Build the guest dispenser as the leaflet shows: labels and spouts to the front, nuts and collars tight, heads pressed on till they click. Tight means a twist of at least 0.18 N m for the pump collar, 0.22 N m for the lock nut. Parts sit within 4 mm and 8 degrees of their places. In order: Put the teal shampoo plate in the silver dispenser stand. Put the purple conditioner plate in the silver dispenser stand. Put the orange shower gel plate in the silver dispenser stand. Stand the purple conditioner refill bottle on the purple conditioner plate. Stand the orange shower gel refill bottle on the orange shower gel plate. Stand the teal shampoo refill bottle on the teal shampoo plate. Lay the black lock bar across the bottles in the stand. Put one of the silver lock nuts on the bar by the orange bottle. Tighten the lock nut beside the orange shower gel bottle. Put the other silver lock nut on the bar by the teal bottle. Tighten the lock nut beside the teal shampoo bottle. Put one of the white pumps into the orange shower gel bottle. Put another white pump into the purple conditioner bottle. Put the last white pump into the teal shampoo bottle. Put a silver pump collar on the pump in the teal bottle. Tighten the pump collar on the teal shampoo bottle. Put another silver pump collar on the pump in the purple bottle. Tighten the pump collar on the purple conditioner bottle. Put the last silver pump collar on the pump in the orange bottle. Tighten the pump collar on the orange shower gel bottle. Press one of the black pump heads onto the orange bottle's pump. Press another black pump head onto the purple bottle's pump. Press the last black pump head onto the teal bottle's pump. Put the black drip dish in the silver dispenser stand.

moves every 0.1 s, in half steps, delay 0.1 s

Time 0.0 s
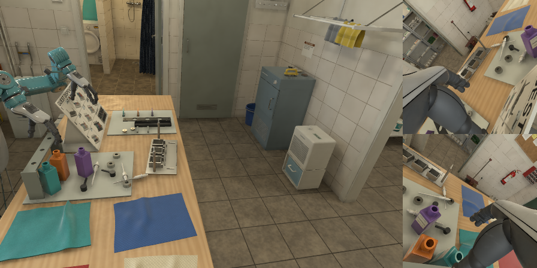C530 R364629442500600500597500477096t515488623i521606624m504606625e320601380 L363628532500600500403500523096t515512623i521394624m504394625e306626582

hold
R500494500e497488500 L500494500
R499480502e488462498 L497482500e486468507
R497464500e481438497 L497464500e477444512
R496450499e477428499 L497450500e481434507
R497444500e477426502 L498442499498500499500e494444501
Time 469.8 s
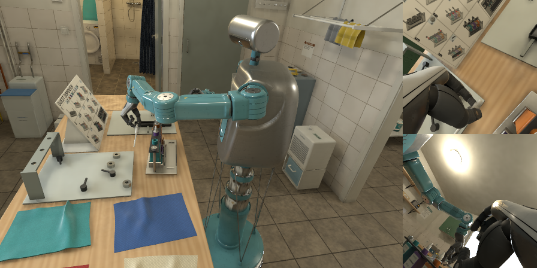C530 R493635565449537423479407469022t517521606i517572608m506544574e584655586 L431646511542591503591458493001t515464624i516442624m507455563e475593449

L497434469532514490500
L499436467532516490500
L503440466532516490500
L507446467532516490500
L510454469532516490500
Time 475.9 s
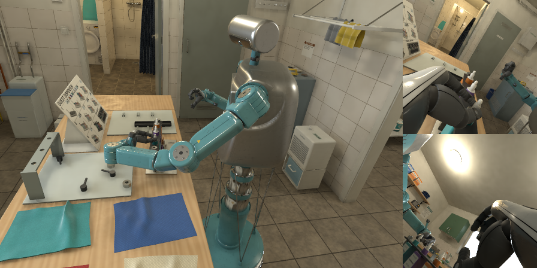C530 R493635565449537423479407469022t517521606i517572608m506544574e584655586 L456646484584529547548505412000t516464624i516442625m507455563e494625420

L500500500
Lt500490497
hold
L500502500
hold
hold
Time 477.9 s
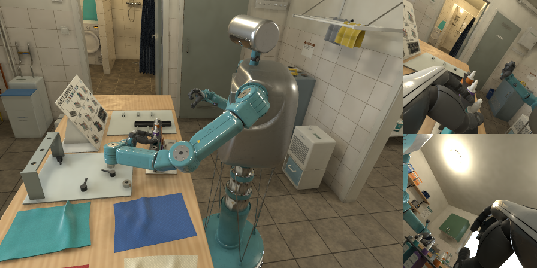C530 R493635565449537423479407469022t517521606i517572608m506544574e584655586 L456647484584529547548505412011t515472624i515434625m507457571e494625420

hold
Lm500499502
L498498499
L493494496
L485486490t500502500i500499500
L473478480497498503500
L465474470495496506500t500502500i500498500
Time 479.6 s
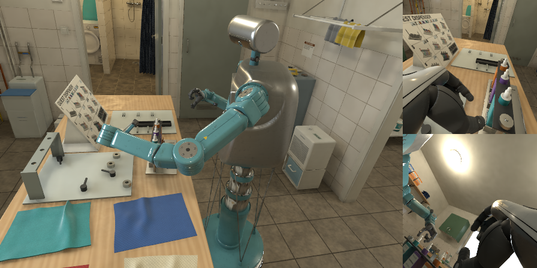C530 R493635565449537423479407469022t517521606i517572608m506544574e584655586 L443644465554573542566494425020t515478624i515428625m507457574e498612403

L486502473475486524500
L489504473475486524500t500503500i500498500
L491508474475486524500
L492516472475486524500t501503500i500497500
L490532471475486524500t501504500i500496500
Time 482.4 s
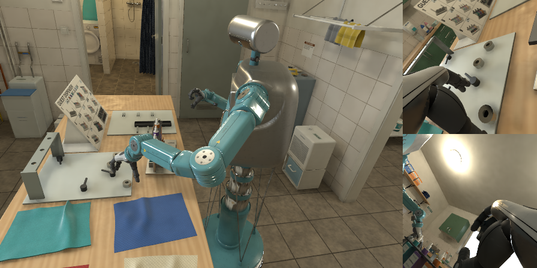C530 R493635565449537423479407469022t517521606i517572608m506544574e584655586 L434669446500600500588500452096t515512623i523394624m507394625e512610389

hold
L500506500t500494502i500505502m500505500
L500514500t500491501i500508501m500508500
L502518501t500486501i500511501m500512500
L500518503t500488500i500511500m500512500e495502503
L500520503498500499500t500489500i501511500m500512500
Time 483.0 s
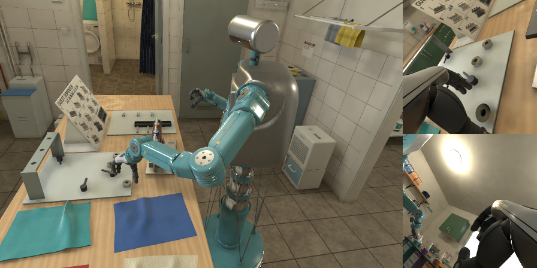C530 R493635565449537423479407469022t517521606i517572608m506544574e584655586 L435672446500600500588500452082t515501625i523404626m506403625e512611390

L499518502t500488500i501511500m500512500
L502518501t500494500i500511500m500511500
L504516501t500495500i500505500m500505500
L503516500t500496500i500504500m500505500
L500518497i500505500m500504500
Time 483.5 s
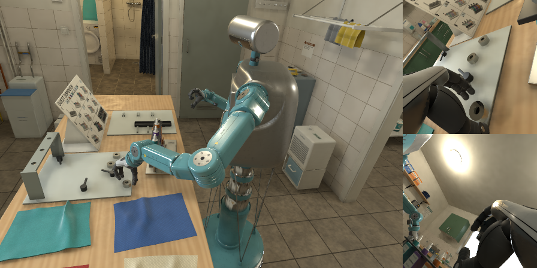C530 R493635565449537423479407469022t517521606i517572608m506544574e584655586 L435676447500600500588499452055t515489624i524418626m506418625e511612391

L500516497t500497500m500504500
L501512498t501500500i500501500m500501500
L500506500t500494499i500502499m500504499
Lt500499500i500501500m500501500
Lt500496500i500503500m500503500
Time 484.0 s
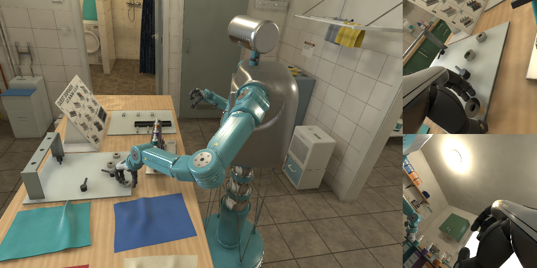C530 R493635565449537423479407469022t517521606i517572608m506544574e584655586 L435680446501600500588499452045t515484624i524423625m506423625e511614391

Lt500501500i500499500m500499500
Li500499500m500499500
Lt500496500i500505500m500505500
Li500505500m500505500
Li500505500m500505500
Lt500496500i500505500m500505500
Lt500496500
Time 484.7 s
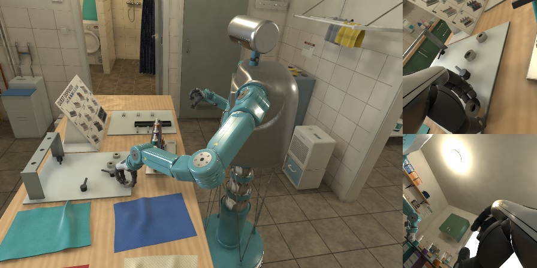C530 R493635565449537423479407469022t517521606i517572608m506544574e584655586 L435679446500600500588499452036t515479624i524428625m506429625e511614391

Lt500496500
Lt500499500
Lt500491498i499505499m500505498
Lt501484496i499508498m500508497
Lt501482495i499508498m500509497
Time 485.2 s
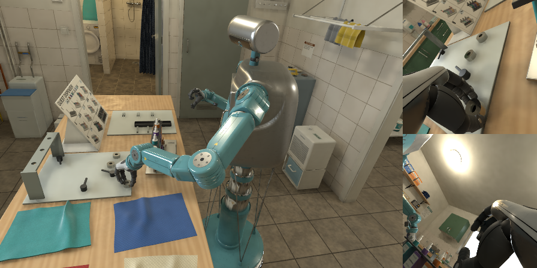C530 R493635565449537423479407469022t517521606i517572608m506544574e584655586 L435679446500600500588499452027t516475624i523433625m506432625e511614391

Lt501484496i499507498
Lt501487497
Lt500489498i499506499
Lt500490498i500505499m499506498
Lt500491498i500503499m500505499
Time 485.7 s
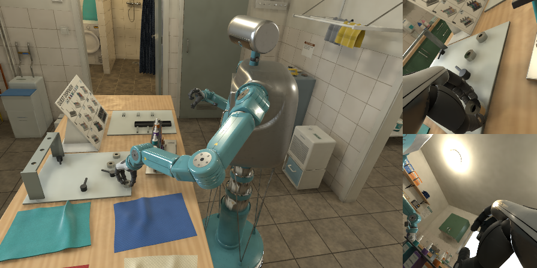C530 R493635565449537423479407469022t517521606i517572608m506544574e584655586 L435680446500600500588499452026t516475624i523434625m507433625e511614391

Lt500494499i500501500m500503500
L500492500t500496499m500502500
L498482499t500498499i499500500
L500474500t500499500i500501500m500502499
L500474503
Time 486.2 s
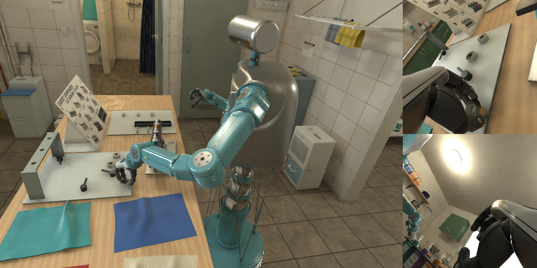C530 R493635565449537423479407469022t517521606i517572608m506544574e584655586 L435677446500600500588500452027t515476624i524433625m506432626e511613391

L500476503t500496500m500503499
L499480502t500494499
L500488500t500495499i500502499m500503499
Lt500496499
Lt500497500i500501500
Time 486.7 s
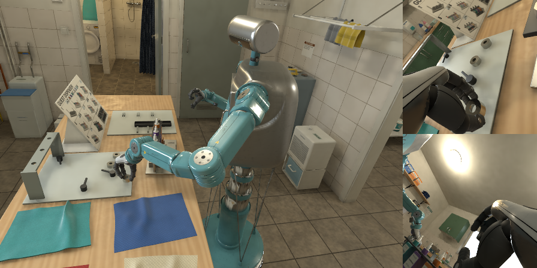C530 R493635565449537423479407469022t517521606i517572608m506544574e584655586 L435672447500600500588499452027t516475624i524434625m506432625e511611390

Lt500498499
Lt500497499
L502494501500498500500
L503484503499494502500t500497500m500502500
L505466504499486502500t500495499m500503499
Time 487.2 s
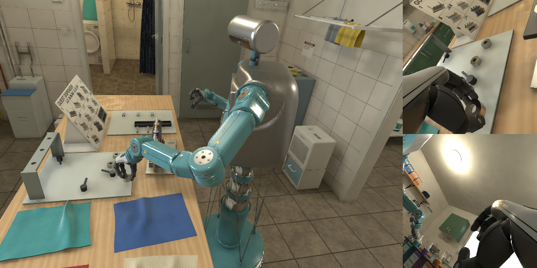C530 R493635565449537423479407469022t517521606i517572608m506544574e584655586 L435671447500600500588499453027t515476624i524434625m507433625e511611390

L506446508500478500500t500494499i499502499m500504499
L507430514500472500500t500495499m500503499
L508418515500466500500t500497500i499501500
L511414517500464500500
L513416522500464500500t500495499
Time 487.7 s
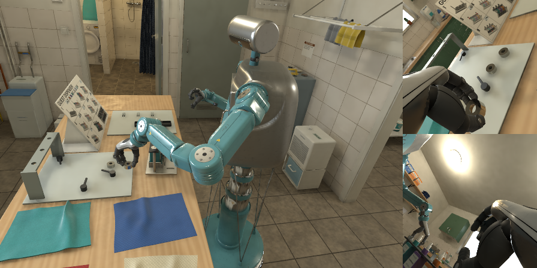C530 R493635565449537423479407469022t517521606i517572608m506544574e584655586 L437654449500600499597500476027t515476624i523434625m507433625e511608389

L515430526500464500500t500496499
L517450527500462500500e464498527
L515466528501462498500t500498500
L514476527500464500500m500502500
L512482526500464500500i501500500
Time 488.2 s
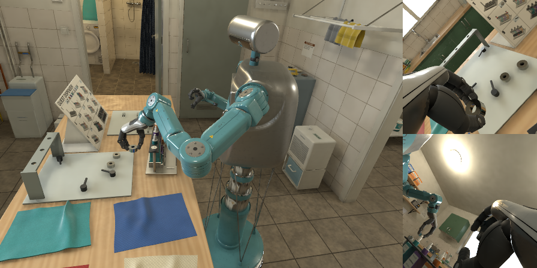C530 R493635565449537423479407469022t517521606i517572608m506544574e584655586 L441640456500600500600500510028t515476624i523434626m507433625e503607395

L514486527498462499500t500498500
L517488533498462499500e459506552
L519490534500464500500e460496550
L520490535500464500500e457468542
L520490535500464500500e452430535
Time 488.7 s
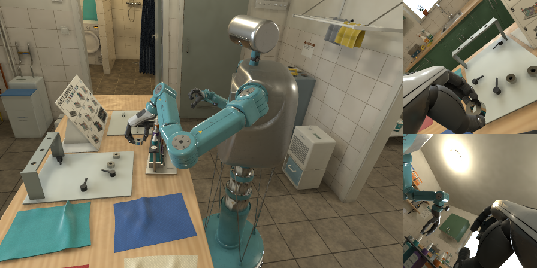C530 R493635565449537423479407469022t517521606i517572608m506544574e584655586 L445636464499600500591500542028t515477625i524434626m507433626e493609407

L520488532500464500500e453402534
L521488531501462498500e459398539
L520490529501462498500e465410549
L517490530501462498500m500501499e472426555
L515492528500466500500e479446553
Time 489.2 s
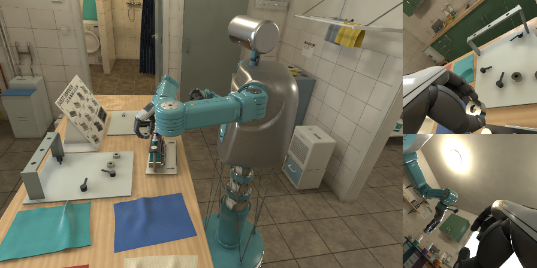C530 R494635565449537423479407469022t517521606i517572608m506544574e584655586 L451634473499600500571500570028t515477625i524434626m507433626e481587417

L514494524500472500500e486460545
L513502522500480500500i499500500e489474538
L512506526500486500500e490478536
L514512530501492498500e492480538
L515514528501494498500e493484536
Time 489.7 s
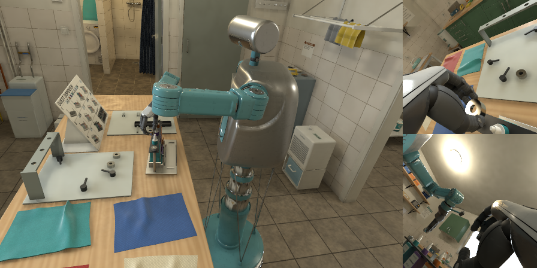C530 R493635565449537423479407469022t517521606i517572608m506544574e584655586 L454634479499600500555501583028t515477625i524434626m507433625e477577429

L515514526500494500500e495484535
L513514522500494500500e496488530
L509508518500496500500e498492522
Le499496510
hold
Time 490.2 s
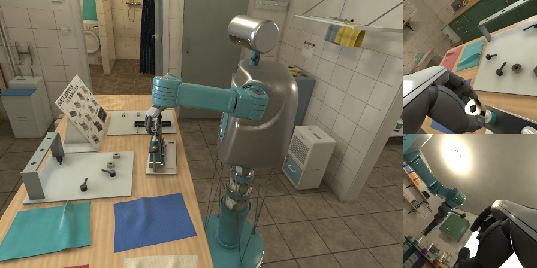C530 R493635565449537423479407469022t517521606i517572608m506544574e584655586 L457637485499600500551501586028t515477625i523434626m507433625e476573437

hold
hold
L501502498
L503506497e500494500
L503512497e500490503
L501514498e502486504
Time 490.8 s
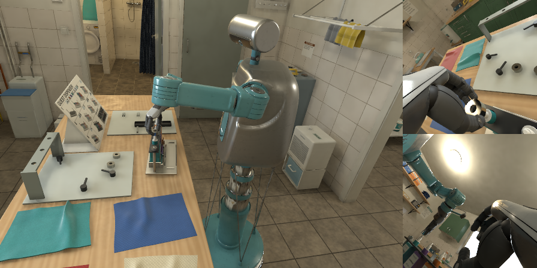C530 R494635565449537423479407469022t517521606i517572608m506544574e584655586 L458638485499600500551501586028t515477625i523434626m507433625e476573437

L500512497e502488504
L501516498e501492506
L500520500e499496507
L497516500e499492507
L500516500
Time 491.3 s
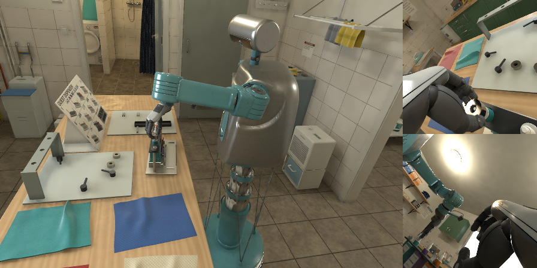C530 R494635565449537423479407469022t517521606i517572608m506544574e584655586 L458642484499600500551501586028t515476625i523434626m507433625e476570439

L503514500
L501514498
L500514497
hold
L500504500
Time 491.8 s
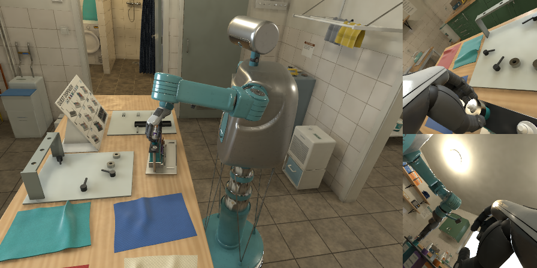C530 R493635565449537423479407469022t517521606i517572608m506544574e584656586 L458646484499600500551501586028t515477625i523434626m507433625e476572440

hold
hold
hold
L500500500
L500500503
L502500504
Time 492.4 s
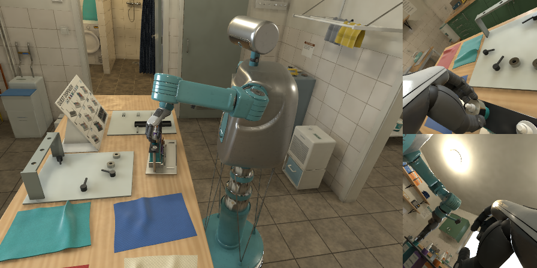C530 R493635565449537423479407469022t517521606i517572608m506544574e584656586 L458646484499600500551501586028t515477625i523434626m507433625e476572440

L502502504
L500502503
L499502502
L500502500
hold
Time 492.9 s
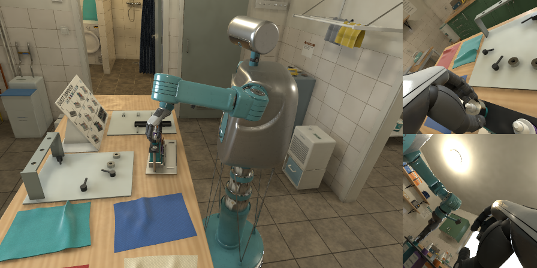C530 R493635565449537423479407469022t517521606i517572608m506544574e584656586 L458646485499600500551501586028t515477625i523433626m507432625e476572441

hold
L500502500
hold
L500504500
L500504500
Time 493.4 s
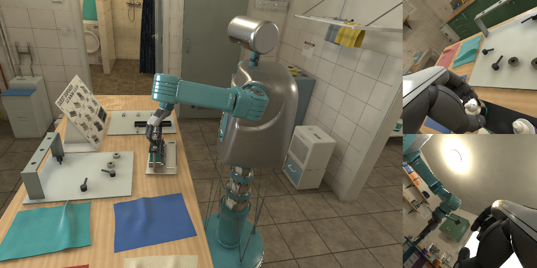C530 R493635565449537423479407469022t517521606i517572608m506544574e584656586 L458647485499600500551501586028t516477625i524433626m507433625e476572441

hold
hold
Lt500493498i500503499m500503499
Lt500486496i500507498m499507498
Lt501478494i499510497m499511497
L500502500t501478493i499511497m499512496
hold
Lt501478494
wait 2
L500502500500514500500
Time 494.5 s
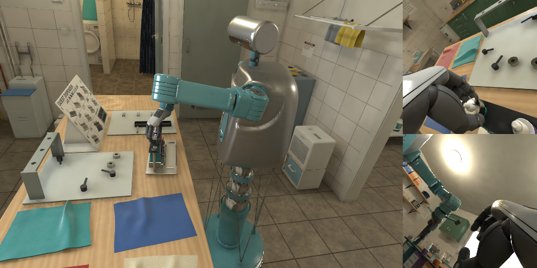C530 R493635565449537423479407469022t517521606i517572608m506544574e584656586 L458647485499600500551501586024t516474624i524435625m506433625e475573441

L502502501500532500500
L502502501500552500500
L500502500500566500500e509480461
L500500500500574500500e513478451
L503500500498576499500e516482443
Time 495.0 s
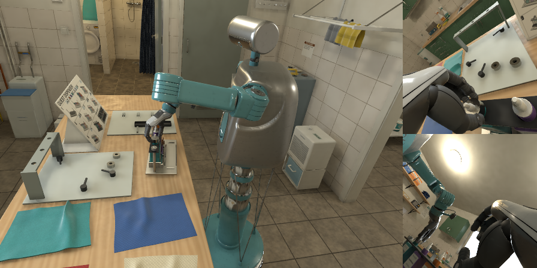C530 R493635565449537423479407469022t517521606i517572608m506544574e584655586 L458647485499600500581501559024t516474624i524435625m506433625e477570436

L502502501500574500500e519486440
L500502500501574498500e524490434
L500502500501574498500e528492429
L501502498500574500500e530496433
L501502498500574500500e532510430
